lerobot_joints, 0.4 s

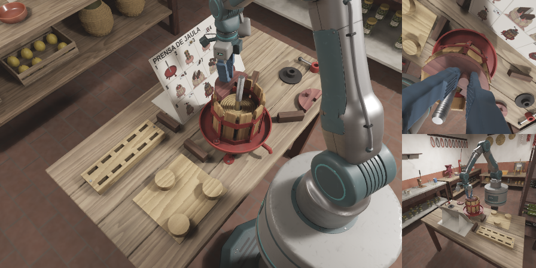R joints 23 30 106 -1 51 142, 487 -202 281, -13 4 -99, 26 -96 -7, 17. Torso joints 255. Base. Camera 98 430 1029, 35 -43 -83, -79 -62 -1
{"j1.pos": 23.4, "j2.pos": 30.4, "j3.pos": 105.7, "j4.pos": -1.2, "j5.pos": 51.2, "j6.pos": 142.3, "grip.pos": 19, "t1.pos": 255.0, "forward.pos": 0.0, "left.pos": 0.0, "turn_left.pos": 0.0}

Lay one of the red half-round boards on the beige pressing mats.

{"j1.pos": 23.9, "j2.pos": 29.6, "j3.pos": 108.0, "j4.pos": -1.4, "j5.pos": 49.7, "j6.pos": 141.9, "grip.pos": 0, "t1.pos": 255.0, "forward.pos": 0.0, "left.pos": 0.0, "turn_left.pos": 0.0}
